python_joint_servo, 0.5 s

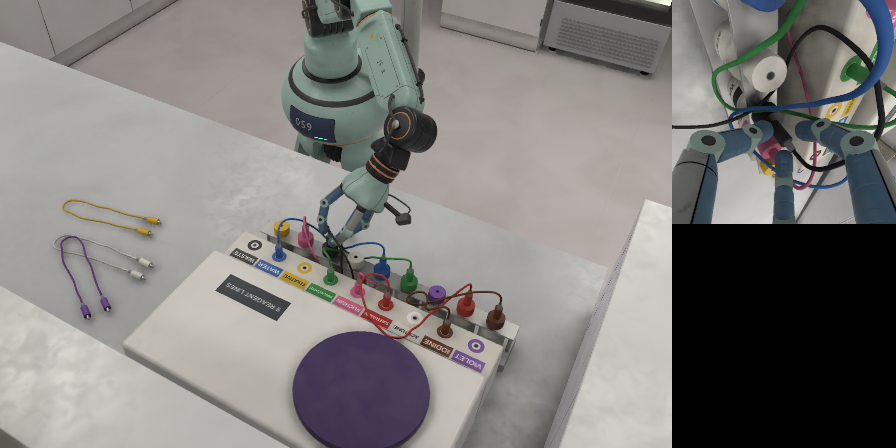R joints -44 48 63 -46 65 97, 579 362 133, 50 -34 -80, 67 -43 60, 25, tips 0 -20 146, 18 10 146, -18 10 146. Torso joints 298. Base. Camera 1342 798 1027, -62 -35 -70, -50 87 1
arm.servo_j([-0.772, 0.834, 1.093, -0.802, 1.126, 1.696])
arm.gripper.move(0.025)
arm.move_thumb(0.000, -0.020, 0.146)
arm.move_index(0.018, 0.010, 0.146)
arm.move_middle(-0.018, 0.010, 0.146)
torso.move(0.298)
base.move(0.000, 0.000, 0.000)

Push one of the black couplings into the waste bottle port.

arm.servo_j([-0.784, 0.828, 1.132, -0.873, 1.111, 1.758])
arm.gripper.move(0.024)
arm.move_index(0.018, 0.011, 0.146)
